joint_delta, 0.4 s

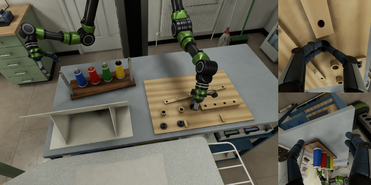R joints 70 21 103 46 -104 159, 345 -602 96, 14 39 -91, -94 33 0, 110, tips 0 -65 146, 12 62 147, -12 63 147. L joints -2 47 50 19 -61 151, 787 168 29, 0 0 -100, 89 -46 0, 14, tips 0 15 145, 12 -15 146, -12 -16 147. Torso joints 597. Base. Camera 1207 -209 813, -59 10 -80, 21 98 -4

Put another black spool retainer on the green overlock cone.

R500500500500500500501t500500500i500500500m500500500 L500500500500500500486t500495499i500503499m500504499 B500500500
